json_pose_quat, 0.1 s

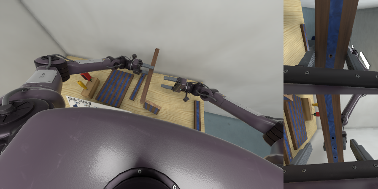R 477 -40 269, 1 100 -1, -6 1 100, 90. L 536 62 281, -2 -100 -8, -10 -8 99, 64. Base. Camera 117 17 789, 41 11 -90, 25 -97 0
{"right": {"position": [0.477, -0.040, 0.269], "rotation": [0.026, -0.016, 0.711, 0.703], "gripper": 0.090}, "left": {"position": [0.536, 0.062, 0.281], "rotation": [0.677, 0.734, -0.041, 0.027], "gripper": 0.064}, "base": [0.000, 0.000, 0.000]}

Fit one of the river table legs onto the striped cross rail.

{"right": {"position": [0.452, -0.065, 0.244], "rotation": [0.121, -0.089, 0.704, 0.694], "gripper": 0.050}, "left": {"position": [0.523, 0.055, 0.293], "rotation": [0.603, 0.783, -0.132, 0.074], "gripper": 0.054}}
